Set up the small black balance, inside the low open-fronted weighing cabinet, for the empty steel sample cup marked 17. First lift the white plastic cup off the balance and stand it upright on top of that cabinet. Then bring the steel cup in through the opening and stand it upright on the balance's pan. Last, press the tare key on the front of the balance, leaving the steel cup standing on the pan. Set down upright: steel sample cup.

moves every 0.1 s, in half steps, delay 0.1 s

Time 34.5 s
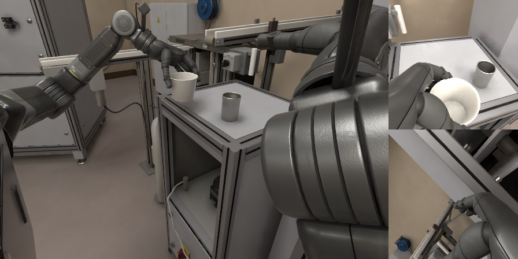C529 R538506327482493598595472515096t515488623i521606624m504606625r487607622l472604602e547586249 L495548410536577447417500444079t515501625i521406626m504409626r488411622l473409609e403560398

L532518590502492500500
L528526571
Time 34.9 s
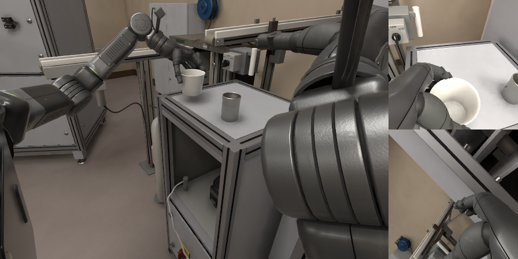C529 R538506327482493598595472515096t515488623i521606624m504606625r487607622l472604602e547586248 L501553427537577448419500441079t515501625i521406626m504409626r488411622l473409609e412559399

L500522502t501492502i499506501
hold
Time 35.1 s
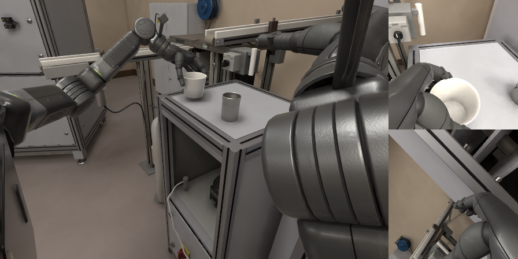C529 R538506327482493598595472515096t515488623i521606624m504606625r487607622l472604602e547586249 L502556429537577449419500441079t515502625i521406626m504409626r488411622l473409609e411560398

L500498498500498500500
L500498498500498500500
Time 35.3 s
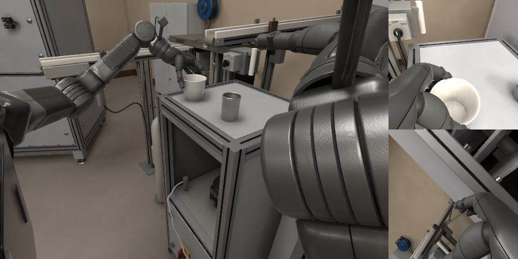C529 R537506327482493598595472515096t515488623i521606624m504606625r487607622l472604602e547586249 L501557429537577449419500441082t516504625i521405626m504409626r488411622l473409609e411561398

Lm501504500
hold
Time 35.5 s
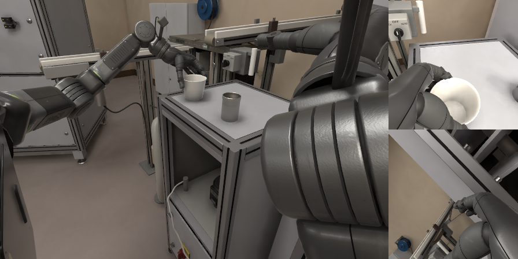C529 R538506327482493598595472515096t515488623i521606624m504606625r487607622l472604602e547586248 L502557429538577449420500440082t516504625i521405626m504409626r488411622l473409609e411561398

L498500496
L498504496
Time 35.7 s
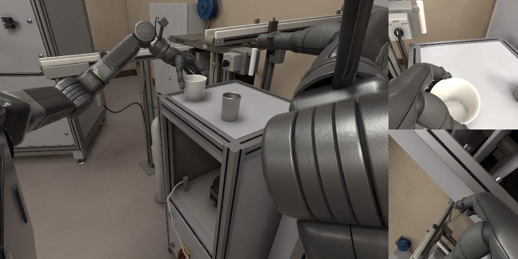C529 R538506327482493598595472515096t515488623i521606624m504606625r487607622l472604602e547586248 L502557429538577449420500440082t516504625i521405626m505408626r488411622l473409609e411561398

L500504496
L500502498
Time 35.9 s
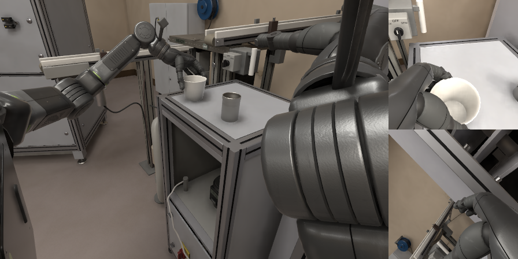C529 R537506327482493598595472515096t515488623i521606624m504606625r487607622l472604602e547586248 L501558429538577449420500440082t516504625i521405626m505408626r488411622l473409609e410561398

L500504498
L498504498t499489501
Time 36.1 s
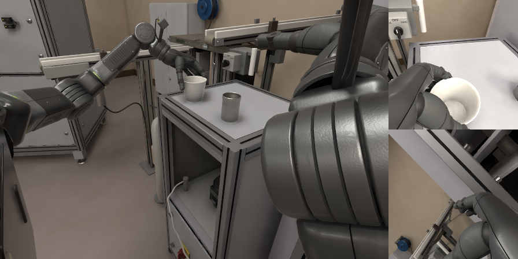C529 R537506327482493598595472515096t515488623i521606624m504606625r487607622l472604602e547586248 L502558429538577449420500440082t516504625i521405626m505408626r488411622l473409609e410561398

L500496498
L500496498
